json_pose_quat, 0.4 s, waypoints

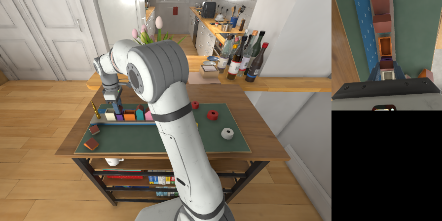R 573 218 96, 0 -1 -100, -97 26 0, 35. Base. Head -15 42. Camera 4 128 553, 72 -19 -67, -26 -97 0
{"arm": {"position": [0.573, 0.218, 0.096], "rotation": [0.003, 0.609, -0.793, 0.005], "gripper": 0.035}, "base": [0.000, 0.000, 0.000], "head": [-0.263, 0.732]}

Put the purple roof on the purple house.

{"arm": {"position": [0.572, 0.218, 0.088], "gripper": 0.025}}
